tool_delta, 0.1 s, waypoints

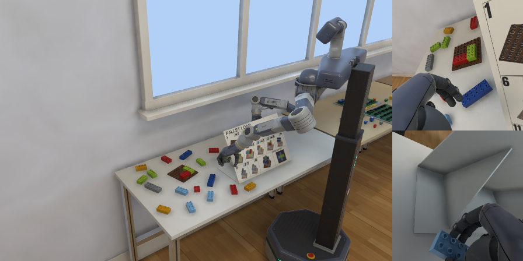R 397 1060 1977, 0 100 0, 6 0 -100, 26, tips 15 26 124, 24 66 125, 6 66 124, -9 40 60, -21 40 54. L 163 1001 1562, 0 100 0, 97 0 -24, 52, tips 15 -13 124, 24 -80 125, 7 -80 125, -10 -40 66, -21 -39 60. Base. Camera 1917, 0 46 89, 100 1 0

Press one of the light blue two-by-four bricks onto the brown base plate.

R450529433500500582486t504533488i498481494m500486494r499502496l500500498 L500500500500500500499t500500500r500500500l499500499 B500500500
